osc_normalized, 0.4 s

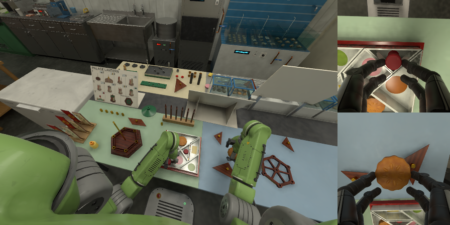R 421 -277 970, 0 0 -100, -100 0 0, 66, tips 19 -42 147, 18 40 147, -18 35 146, -18 -35 146. L 325 69 908, 0 0 -100, -1 100 0, 29, tips 18 22 147, 18 -24 147, -18 -23 147, -18 22 147. Base. Camera 105 17 1660, 59 15 -79, 24 -97 0

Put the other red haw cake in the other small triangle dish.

[0.000, 0.000, 0.000, 0.000, 0.000, 0.000, 0.19, 0.000, 0.000, 0.000, 0.000, 0.000, 0.000, 0.000, 0.000, 0.000, 0.000, 0.000, 0.000, 0.000, 0.000, 0.000, 0.000, 0.000, 0.000, 0.42, 0.000, 0.041, 0.003, 0.000, -0.028, 0.001, 0.000, -0.019, 0.000, 0.000, 0.019, 0.000, 0.000, 0.000, 0.000]
